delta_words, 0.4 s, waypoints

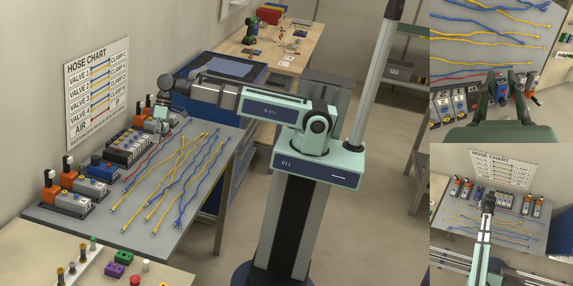R -130 844 1586, -7 90 -44, -9 -44 -89, 26. Base. Camera 1020, 6 46 88, 99 -12 0

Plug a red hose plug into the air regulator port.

R right 16 down 18 near 8 tipnear 10 cw 24 tipright 11 B500500500
